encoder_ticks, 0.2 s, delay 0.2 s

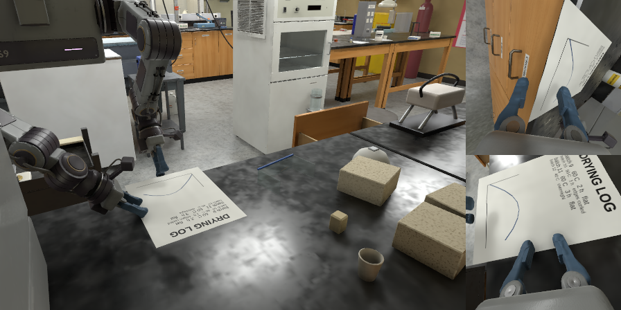R joints 68 -2 63 56 16 -17 66, 392 117 927, 0 71 -71, 100 1 0, 30. L joints 86 3 6 130 15 83 -81, 245 222 928, 64 0 -77, 77 0 64, 46. Torso joints 735. Base. Camera 1043 4 1362, -78 44 -44, 49 87 0
2827,2030,2764,2686,2233,1859,2798,30,3025,2087,2111,3523,2218,2997,1121,46,735,0,0,2048

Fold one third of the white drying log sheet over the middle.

2825,2027,2763,2682,2234,1859,2798,30,3061,2041,2083,3506,2208,2944,1164,6,734,0,0,2048
